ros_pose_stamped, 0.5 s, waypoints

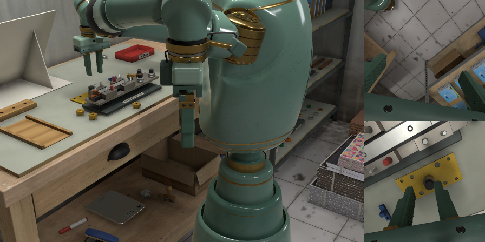R 498 -167 110, 0 1 -100, 75 67 0, 30. L 185 577 276, 0 0 -100, 0 100 0, 110. Base. Camera 181 1317 638, 2 -90 -43, -100 -1 -1
right_pose: {position: {x: 0.4980, y: -0.1670, z: 0.1098}, orientation: {x: -0.409, y: -0.912, z: -0.002, w: 0.001}}
right_gripper: {position: 0.0298}
left_pose: {position: {x: 0.1845, y: 0.5774, z: 0.2758}, orientation: {x: 0.000, y: -1.000, z: 0.000, w: 0.001}}
left_gripper: {position: 0.1100}
base: {forward: 0.0000, left: 0.0000, turn_left: 0.000}

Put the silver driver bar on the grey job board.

right_pose: {position: {x: 0.4475, y: -0.1328, z: 0.1198}, orientation: {x: -0.796, y: -0.605, z: -0.002, w: -0.001}}
left_pose: {position: {x: 0.1844, y: 0.5775, z: 0.2762}, orientation: {x: 0.000, y: -1.000, z: 0.000, w: 0.000}}
base: {forward: 0.0001, left: 0.0000, turn_left: 0.001}
